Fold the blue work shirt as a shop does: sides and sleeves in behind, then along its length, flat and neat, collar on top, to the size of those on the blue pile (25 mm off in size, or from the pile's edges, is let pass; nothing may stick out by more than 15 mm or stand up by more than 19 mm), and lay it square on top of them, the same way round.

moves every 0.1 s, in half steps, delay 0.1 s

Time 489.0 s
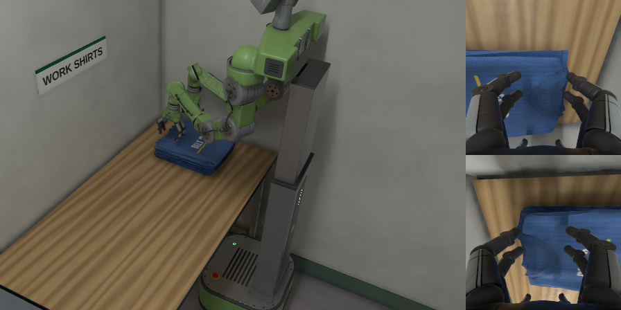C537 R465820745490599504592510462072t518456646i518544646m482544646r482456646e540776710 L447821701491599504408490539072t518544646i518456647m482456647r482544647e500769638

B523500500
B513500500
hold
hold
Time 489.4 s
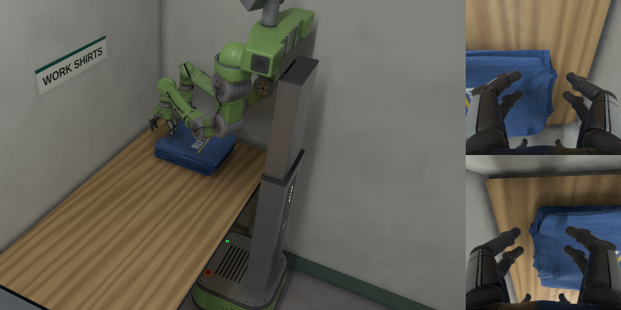C537 R459821748491599504592510462072t518456646i518544646m482544646r482456646e534776713 L440821704491599504408490539072t518544646i518456647m482456647r482544647e495769641

hold
hold
hold
hold
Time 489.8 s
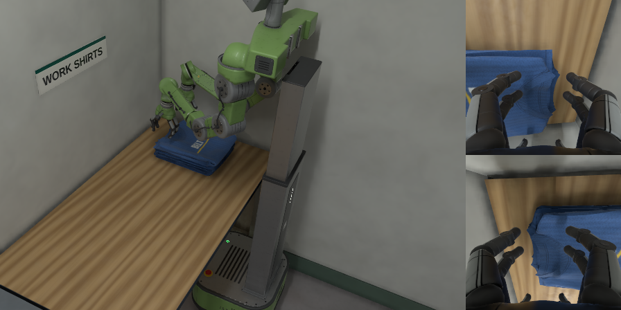C537 R460820748490599504592511462072t518456646i518544646m482544646r482456646e534776713 L441820704490599504408489539072t518544646i518456647m482456647r482544647e494769641

hold
hold
hold
hold
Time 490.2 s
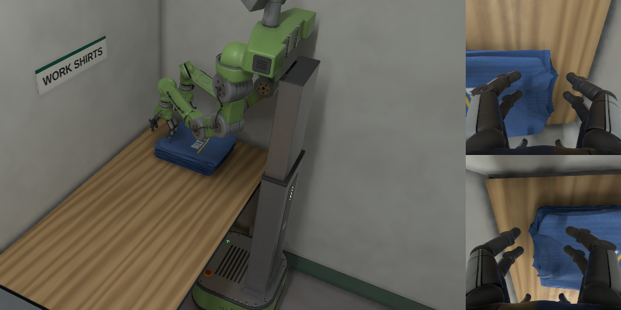C537 R460820748490599504592510462072t518456646i518544646m482544646r482456646e534776713 L441820704491599504408490539072t518544646i518456647m482456647r482544647e494769641

R499500498 L499500498
R496504501 L496504499
R494508502499500498500 L494508500499500498500
R492508502 L493510498
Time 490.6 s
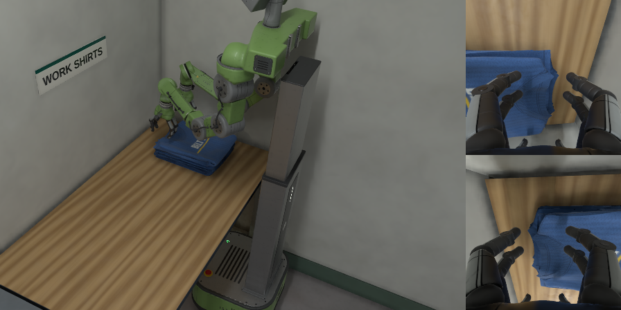C537 R459821748491600504592510462072t518456646i518544646m482544646r482456646e533776713 L440821704491600504408490539072t518544646i518456647m482456647r482544647e494769641

R492510502 L491512498
R492514502499500498500 L491514498499500498500
R492518502 L493516498
R490518503 L491518498499500498500
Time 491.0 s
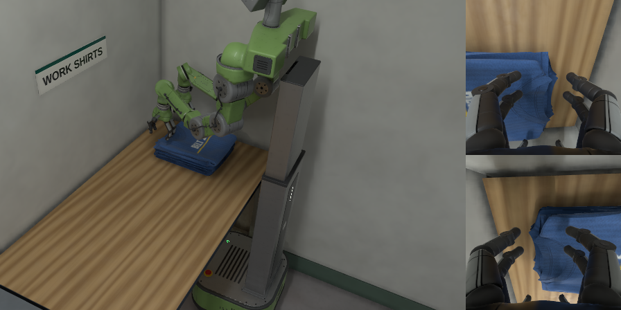C537 R457825749492600503592508461072t518456646i518544646m482544646r482456646e530776715 L438825704493600503408492539072t518544646i518456647m482456647r482544647e492769642

R492520502499500498500 L492520500
R494520502 L494522500
R496522499 L496522499500500500500
R498520499 L498520499
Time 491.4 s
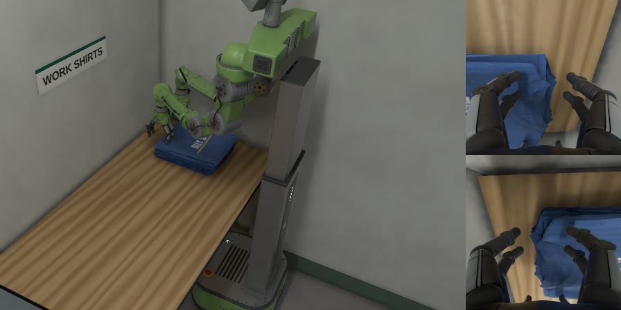C537 R455830750493600503592507461072t518456646i518544646m482544646r482456646e529776715 L436830704494600503408493539072t518544646i518456647m482456647r482544647e491769643

R499520498 L499518498
R502518499 L501518498
R502516499 L501516498
R501512498 L501512498
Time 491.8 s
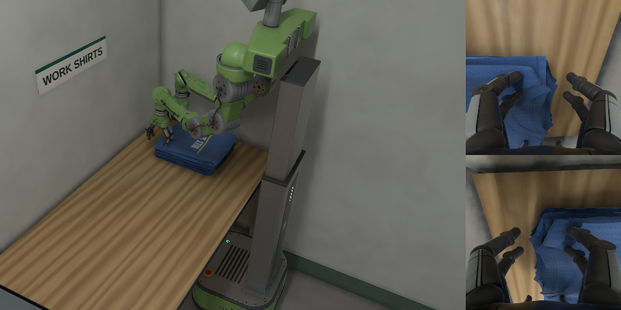C537 R455834750493600503592507461072t518456646i518544646m482544646r482456646e529777715 L436834704494600503408493539072t518544646i518456647m482456647r482544647e490770644

R499508498 L501508498
R501506498 L502506499
hold
Li500499500
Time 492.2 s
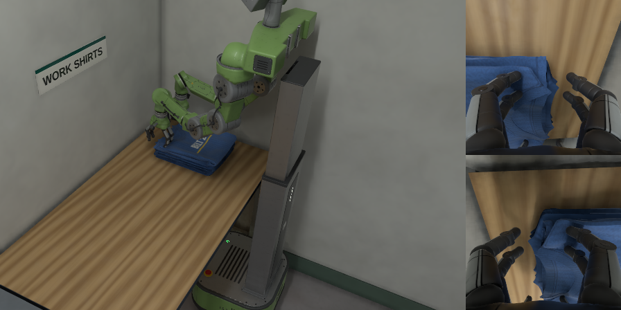C537 R455836750493600503592507461072t518456646i518544646m482544646r482456646e529777715 L436835704494600503408493539072t518544646i518456647m482455647r482544647e490770644

hold
Ri500500501 Lm500501500
hold
R500500500 L499502498m500501499
hold
R498500499 L498500499i500499500
R496500499 L496500499
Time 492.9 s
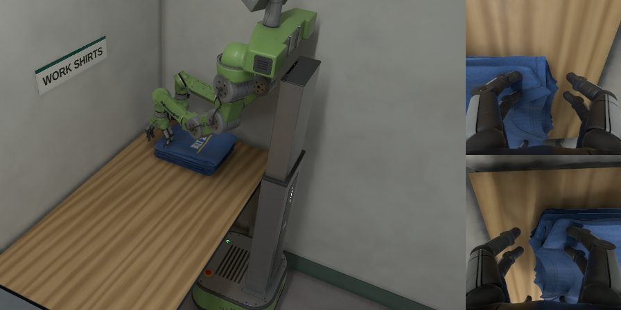C537 R454835750493600503592507461073t518456646i518545647m482544646r482456646e528777715 L436835704494600503408493539073t518544646i518455647m482456646r482544647e490770644

R496502499m500500501 L494502500
R496502499 L494502500m500500501
R494500500 L493500498
R494500500 L493500498i500503500
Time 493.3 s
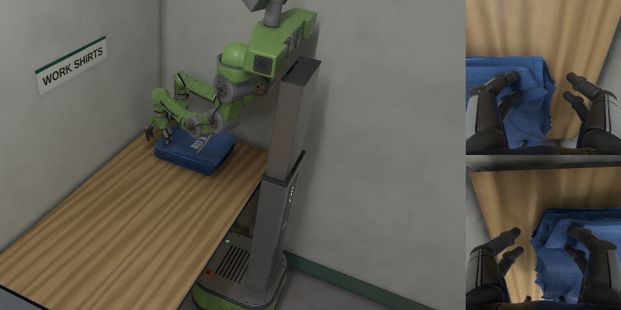C537 R453836750494600503592507461075t518456646i518547647m482546647r482456646e527776716 L434835705494600503408493539075t518544646i518453646m482455646r482544647e489769645

R494500500i500497500 L492500500
R492500500i500496500m500498500 L492500500
R492500500 L493500498i500504500
R494500502 L493500498
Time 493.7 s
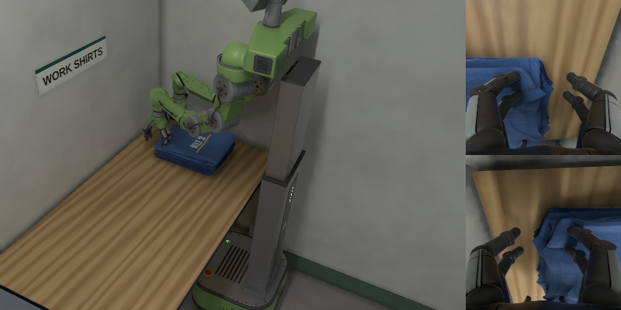C537 R452836751494600503592507461073t518456646i518545647m482546647r482456646e526776716 L433836705494600503408493539074t518544646i518454646m482455647r482544647e488769645

R496500501i500497499m500497499 L494500500i500504500
R494498500 L494500500m500502500
R494498500m500497499 L494500500
Ri500499500m500497500 L494500500i500504501
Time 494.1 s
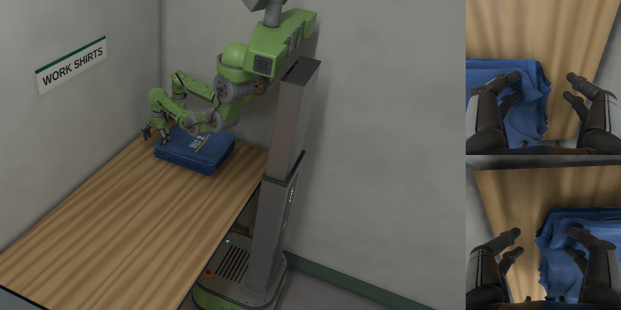C537 R451836751493600503592507461071t518456646i518543646m482544646r482456646e525776717 L431836705494600503408493539073t518544646i518455646m482455647r482544647e487768646

R498500499 L496500499
Ri500500501
R500498500
Ri500500501 L499500498
Li500503500
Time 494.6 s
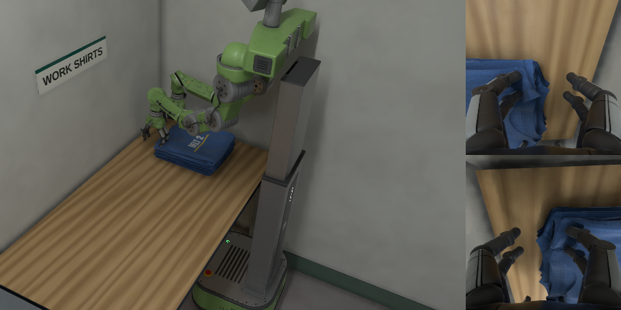C537 R450836751493600503592507461072t518456646i518543647m482544646r482456646e524775717 L431836705494600503408493539072t518544646i518456647m482456647r482544647e486768646

R499500498m500499500
hold
R499496498i500501500 L501496498
R501490498 L501490498
R501484498 L499486498
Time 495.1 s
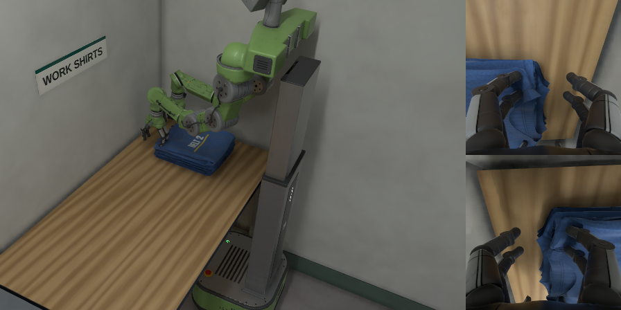C537 R450835751493600503592507461072t518456646i518544647m482544646r482456646e524775717 L430835705494600503408493539071t518544646i518457647m482456647r482544647e486768646

R502480499 L502480499i500501499m500500499
R502476499m500501500 L504476499i500499500m500499500
R501474498 L503474497i500498500m500499500
R503472497 L503472497
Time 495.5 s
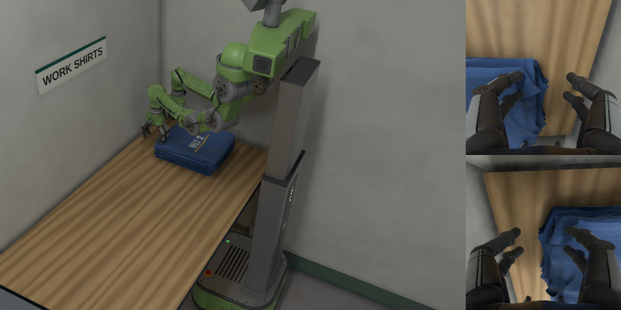C537 R450830751493600503592508461072t518456646i518544647m482544646r482456646e524775717 L430830705493600503408493539071t518544646i518457647m482456646r482544647e487767646

R503472497 L505474496501500502500i500498500
R505476496501500502500 L505476496
R507478496 L507476496
R507482496 L507480496
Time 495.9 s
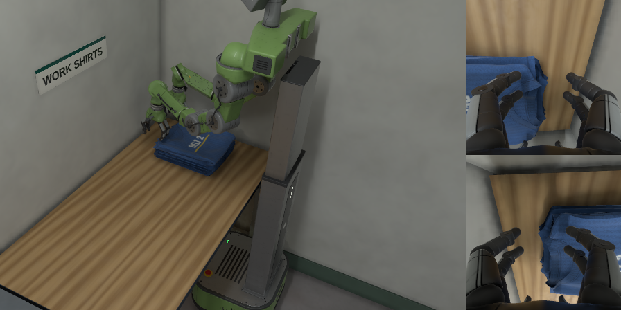C537 R451825751492600503592509461072t518456646i518544647m482544646r482456646e525774717 L431825705492600503408492539072t518544646i518456647m482456647r482544647e488767645

R503484497 L505486494501500502500
R503490497 L503490497
hold
L501500498
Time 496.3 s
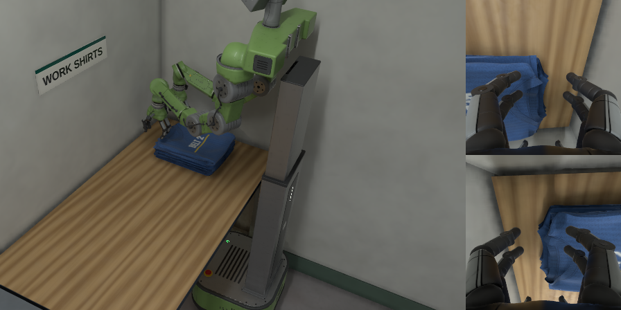C537 R451823750492600503592509462072t518456646i518544647m482544646r482456646e526774716 L432823705491600504408491539073t518544646i518456647m482456647r482544647e489767644

hold
hold
R501498496 L501498496
R500498492 L499496490
R498500488 L497494484
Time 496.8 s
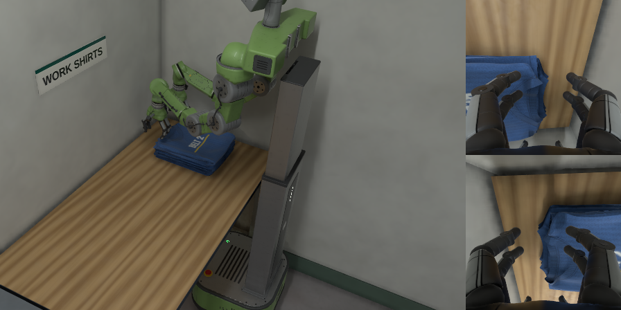C537 R451823750492600503592508461072t518456646i518544647m482544646r482456646e525774716 L432823704492600504408491539073t518544646i518456647m482456647r482544647e489767644

R495500485502502499500 L497494482
R494498479 L496492478
R493498475500500500500 L496492474
R492500473 L497492470
